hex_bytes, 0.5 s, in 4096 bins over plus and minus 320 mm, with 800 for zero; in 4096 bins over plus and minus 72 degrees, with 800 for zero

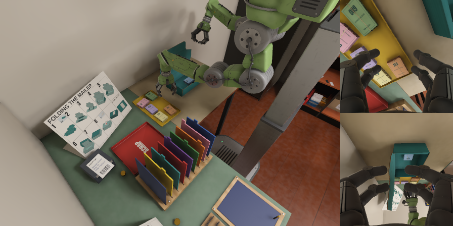R 204 669 1261, -34 86 -37, 73 0 -68, 28, tips 19 -22 130, 18 22 131, -18 22 130, -18 -22 131. L -23 794 861, 0 100 1, 98 0 20, 63, tips 19 40 147, 18 -40 147, -18 -40 147, -18 40 147. Base. Camera 1680, 0 76 65, 100 0 0

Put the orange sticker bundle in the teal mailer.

8018057FD800800800C6380080080080080080080080080080080080063C8358EE8018045027ED800800800800800800800800800800800800800800800
